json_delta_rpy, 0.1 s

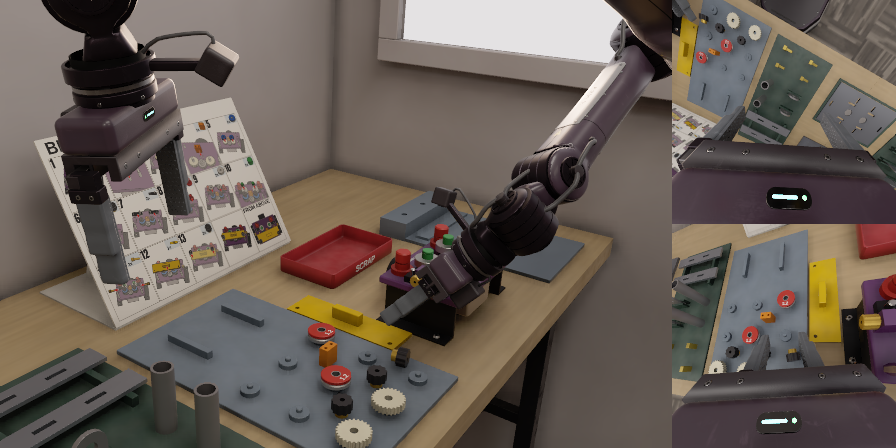R 469 -85 80, 65 26 -72, 11 -96 -24, 41. L 523 286 304, -4 -14 -99, -36 92 -11, 110. Base. Camera 85 652 541, 51 -77 -38, -82 -57 3

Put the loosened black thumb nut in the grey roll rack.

{"right": {"position": {"x": -1.1, "y": 0.3, "z": 1.5}, "rotation": {"roll": -1.2, "pitch": -3.8, "yaw": 1.0}}}
